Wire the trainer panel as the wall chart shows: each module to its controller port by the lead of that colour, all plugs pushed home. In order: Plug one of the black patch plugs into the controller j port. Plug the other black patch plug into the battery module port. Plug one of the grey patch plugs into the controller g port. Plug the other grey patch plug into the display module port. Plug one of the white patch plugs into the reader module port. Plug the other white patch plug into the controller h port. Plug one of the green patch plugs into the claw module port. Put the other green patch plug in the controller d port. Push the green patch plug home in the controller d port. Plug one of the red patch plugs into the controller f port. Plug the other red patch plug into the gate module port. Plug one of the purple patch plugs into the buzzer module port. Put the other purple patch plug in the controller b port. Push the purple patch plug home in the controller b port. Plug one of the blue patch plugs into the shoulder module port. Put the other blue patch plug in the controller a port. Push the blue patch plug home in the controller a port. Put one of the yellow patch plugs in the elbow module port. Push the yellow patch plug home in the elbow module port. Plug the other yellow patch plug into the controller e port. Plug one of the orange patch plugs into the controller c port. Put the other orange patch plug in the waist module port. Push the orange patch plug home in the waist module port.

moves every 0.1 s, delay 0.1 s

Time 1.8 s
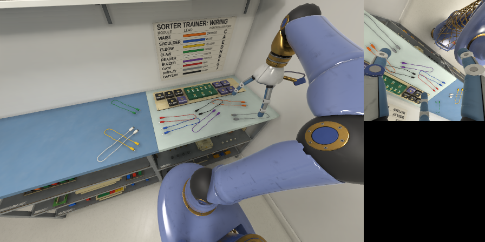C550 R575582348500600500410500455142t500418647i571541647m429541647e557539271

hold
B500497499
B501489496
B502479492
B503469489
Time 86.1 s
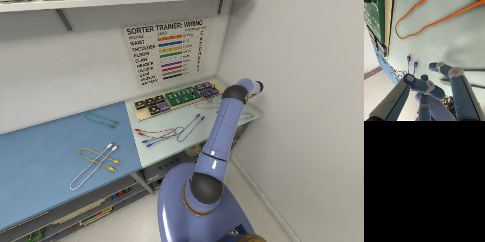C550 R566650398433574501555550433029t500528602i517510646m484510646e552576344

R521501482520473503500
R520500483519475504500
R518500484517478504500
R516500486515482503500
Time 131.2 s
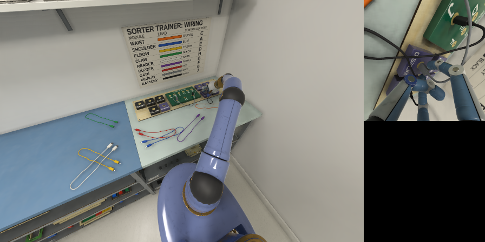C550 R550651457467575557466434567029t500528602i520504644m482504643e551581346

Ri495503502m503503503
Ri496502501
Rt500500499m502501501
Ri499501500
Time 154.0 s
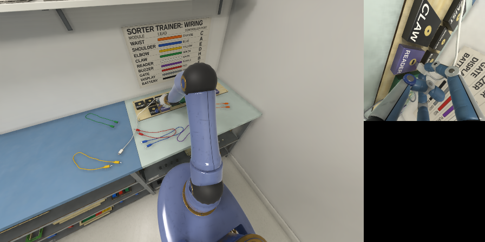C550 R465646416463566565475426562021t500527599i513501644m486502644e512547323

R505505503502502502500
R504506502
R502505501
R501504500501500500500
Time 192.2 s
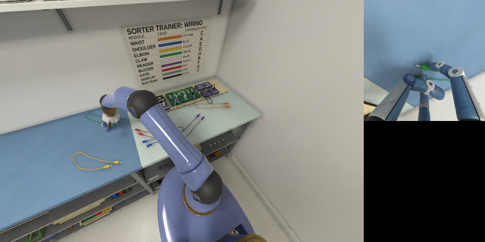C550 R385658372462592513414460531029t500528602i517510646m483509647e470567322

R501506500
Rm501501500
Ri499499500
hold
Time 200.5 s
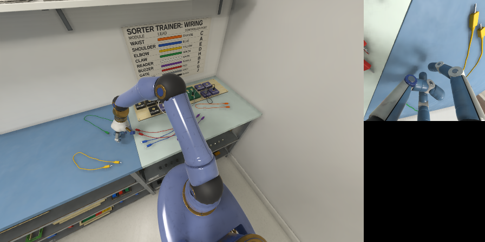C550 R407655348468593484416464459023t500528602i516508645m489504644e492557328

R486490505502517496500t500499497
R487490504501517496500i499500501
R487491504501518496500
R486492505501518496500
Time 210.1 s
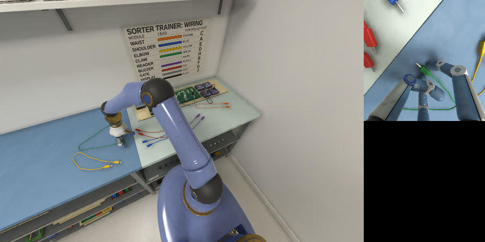C550 R411660344489599491424486436030t500528601i519507644m481506643e483557323

Ri496500502m504501502
Rt500500501i498501502m502501502
hold
hold
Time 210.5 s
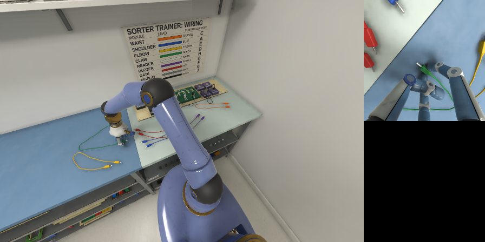C550 R411660344489599491424486436026t500529602i515508646m485508646e483557323

Ri500501501
Rm500501500
R500500499502501497500
R499499499505502491500
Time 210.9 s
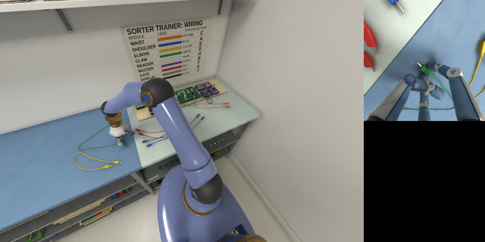C550 R411660344490599491424487436026t500528602i515509647m485508647e483557323

R497498498508502487500i501501501
R500500500500500501500i501500500
hold
hold
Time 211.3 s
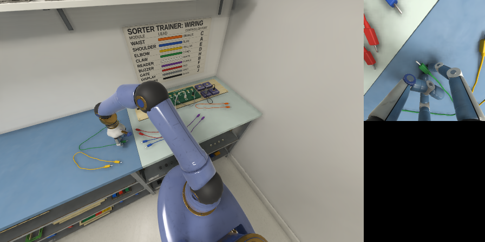C550 R411660344495600495423493437026t500528603i515509647m485509646e479557320

Ri500499499
hold
hold
R499499500503501495500
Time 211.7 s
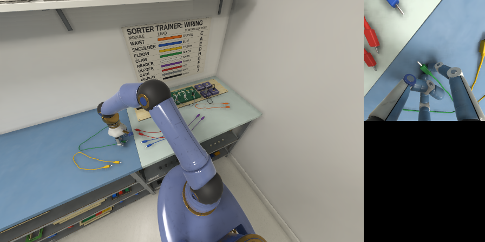C550 R411660344494600494423492437026t500529602i515508646m485509646e480557321

R498498499506502491500
R496498499507502490500i500500501
R497498499507502490500
R498499499508502488500
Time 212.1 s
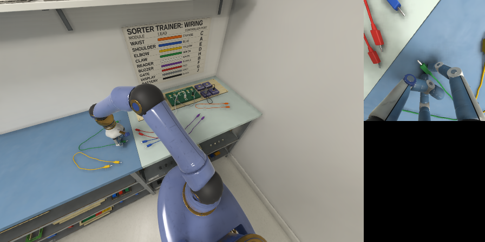C550 R410659344505600502421505439026t500528603i515508647m485509646e476558317

R498499498509503486500
R497497498509503486500
R497497498509503486500
R498498498510503486500
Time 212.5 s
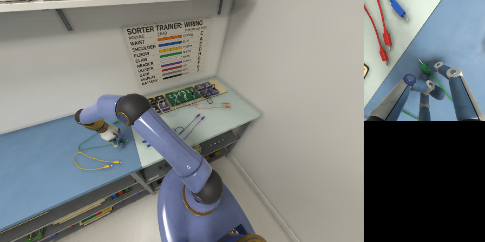C550 R410658343524596513422527444026t500529602i515508647m485509646e466563312

R498498498510503486500
R498498499510503486500
R498499499510503486500
R497499499510503486500
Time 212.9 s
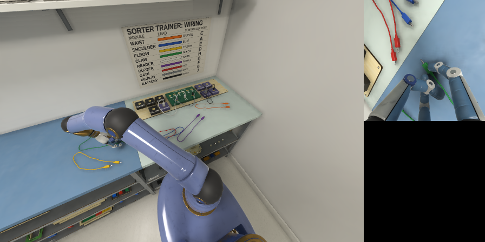C550 R410657343544587524427550453026t500528603i515508647m485509646e456572307

R497499498509503486500
R498500498509503486500
R499500499509502487500
R501505500506501492500
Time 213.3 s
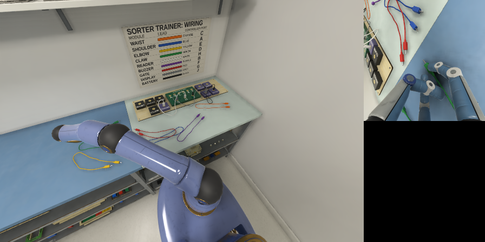C550 R409656343561573532437569464026t500529602i515508647m485509646e447585302

R502509501
R502509502
R500507501
hold
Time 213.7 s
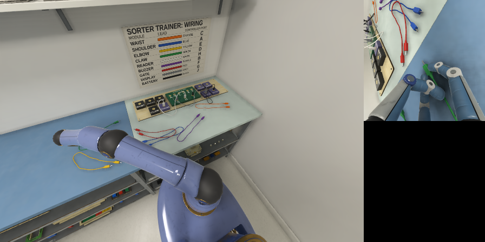C550 R409659343564568535440573467026t500528602i515508647m485508646e444591301

Ri500503500m499501501
Ri500506500m499504502
Ri499508500m499505503
Ri490500499m508499500
Ri486494493m514494493
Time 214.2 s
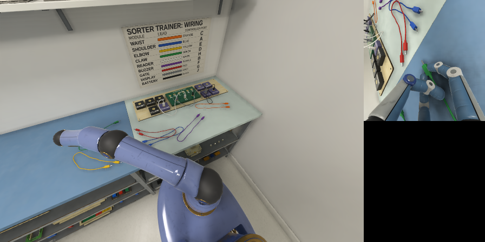C550 R409659343564568535440573467025t500528603i515507646m486507646e444592301

Ri487493492
Ri488494493
Ri488497494m511499494
Ri488499495
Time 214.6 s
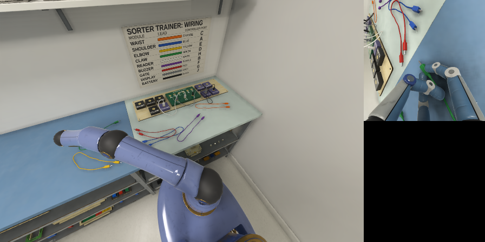C550 R409660343564568535440573467019t500528603i511503644m488503645e444592301

Rt500500498i488500495
Rt500499497
hold
hold
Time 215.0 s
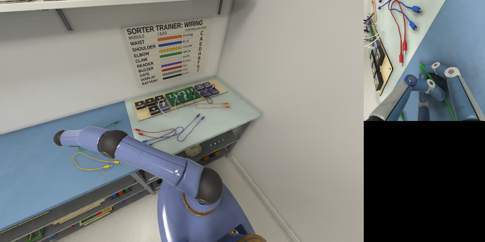C550 R409660343564568535440573467019t500528601i511503644m488503645e444592301

hold
Rt500500501i486495492m514495492
hold
Rt500501502m514496492
Rt500501502i486498493m514498493
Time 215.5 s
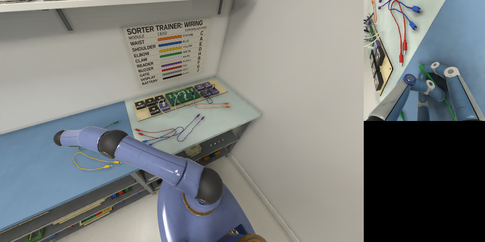C550 R409660343564569535440573467018t500528600i511501643m488501644e444592301

hold
Rt500500498
Rt500499497
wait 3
R501486498
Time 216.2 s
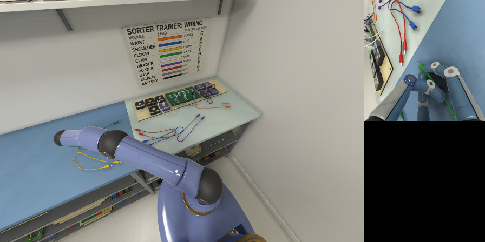C550 R409660343564569535440573467018t500528599i511501643m488501644e444592301

R503472495
R504459489
R505453484
R504451479499501501500
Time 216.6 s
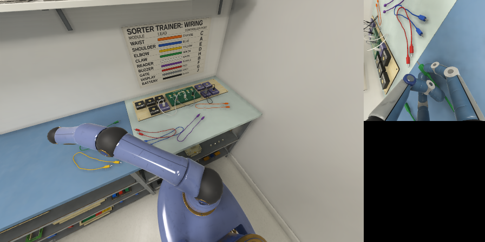C550 R410650341564569535440573467018t500527599i511501643m488501644e446584299

R504452477498502503500
R504453475496503506500
R505452473495504508500
R506451472494505511500
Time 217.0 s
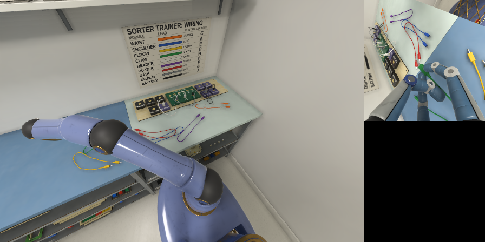C550 R412630331561573532436568466018t500527599i511501643m488501644e453570295

R507452472494506512500
R507453472494506513500
R507454473493506514500
R507454473493505514500
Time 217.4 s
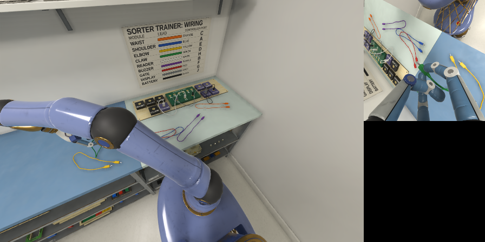C550 R414610319549585522423553466018t500527599i511501643m488501644e464555292

R508453474494505514500
R511455474495506514500
R515456476495506514500
R520456481495506514500
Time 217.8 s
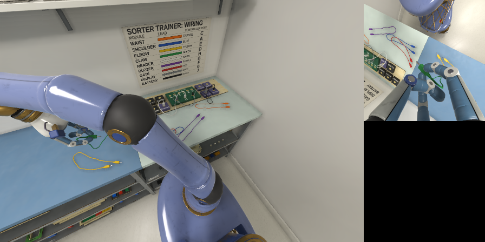C550 R417591308531594512411533469018t500527599i511501643m488501644e478544288

R523458490495505515500
R526471511495505515500
R526487533496505514500
R523502546496506514500
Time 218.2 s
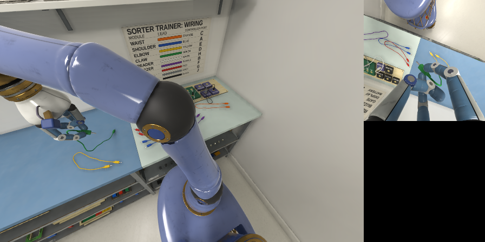C550 R426575305510599504404511474018t500527599i511501643m488501644e496535284

R519511549497506515500
R518516549498505515500
R517519550498505515500
R515520549498505515500
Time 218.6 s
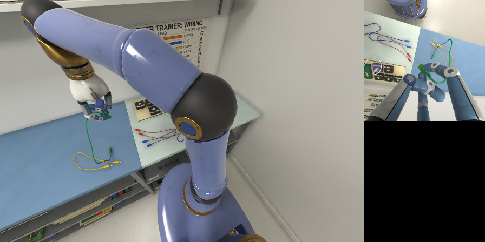C550 R434578324489599498402489482018t500527599i511501643m488501644e509532283

R513521548499505515500
R511521547500506515500
R510521547500506515500
R510522547500505515500
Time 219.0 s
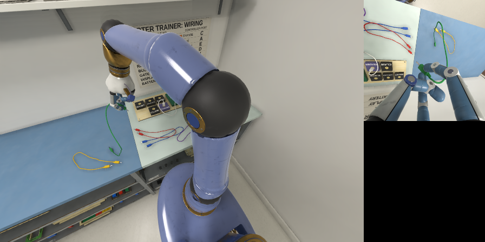C550 R439587344468595497406467490018t500527599i511501643m488501644e513532285

R510523546500505516500
R511525546500506516500
R511526546501506515500
R510528546501505515500
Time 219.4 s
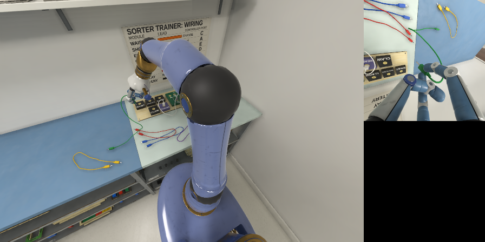C550 R443596364447585500415447498018t500527599i511501643m488501644e511533292

R508528544501505514500
R507529543502505512500
R506530543502504510500
R507532543501502507500
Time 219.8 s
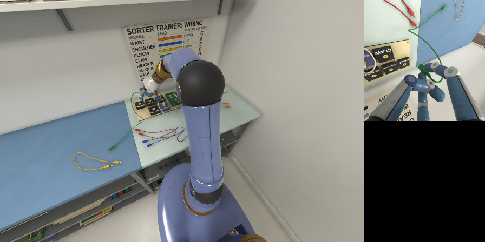C550 R446607383432573505427432503018t500527599i511501643m488501644e509537305

R507534541501501505500
R505539538
R504544534
R502549528500500500500
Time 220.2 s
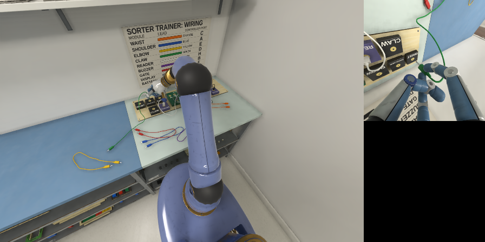C550 R449621401427568507432427503018t500527599i511501643m488501644e507547322

R501550519e494528529
R499542509e494521520
R497531502
R498517500
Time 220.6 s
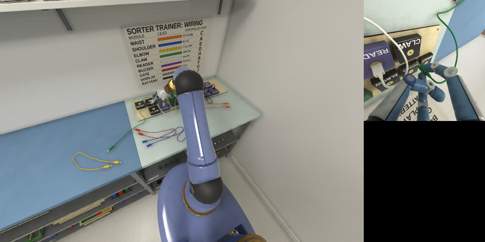C550 R450640409427568507432427503018t500527599i511501643m488501644e505558335

hold
hold
hold
hold
